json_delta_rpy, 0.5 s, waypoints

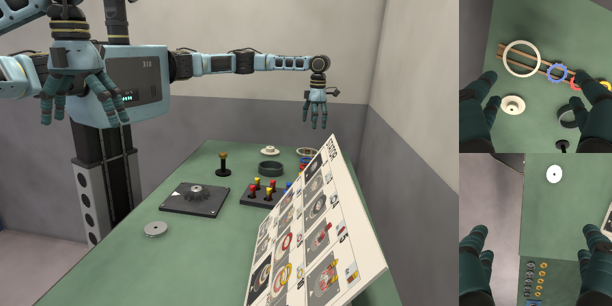R 341 -303 321, 0 0 -100, 88 47 0, 112, tips 19 -66 131, 19 66 131, -19 66 131, -19 -66 131. L 492 544 157, -1 -1 -100, 65 -76 0, 94, tips 19 56 132, 19 -55 133, -19 -55 133, -19 55 133. Base. Camera 867 -594 451, -53 77 -35, 82 57 0

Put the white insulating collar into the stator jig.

{"right": {"position": {"x": 0.0, "y": 0.4, "z": 0.1}, "thumb": {"thumb_x": 0.0, "thumb_y": 0.1, "thumb_z": 0.0}, "index": {"index_x": 0.0, "index_y": -0.1, "index_z": 0.0}, "middle": {"middle_x": 0.0, "middle_y": -0.1, "middle_z": 0.0}, "ring": {"ring_x": 0.0, "ring_y": 0.1, "ring_z": 0.0}}, "left": {"position": {"x": -23.3, "y": 30.2, "z": -109.9}, "rotation": {"roll": 0.2, "pitch": -0.1, "yaw": 33.4}, "grip": 0.88, "thumb": {"thumb_x": 0.0, "thumb_y": 2.2, "thumb_z": -1.5}, "index": {"index_x": 0.0, "index_y": -2.4, "index_z": -2.1}, "middle": {"middle_x": 0.0, "middle_y": -2.4, "middle_z": -2.1}, "ring": {"ring_x": 0.0, "ring_y": 2.4, "ring_z": -2.1}}, "base": {"forward": 0.1, "left": 0.0, "turn_left": 0.0}}
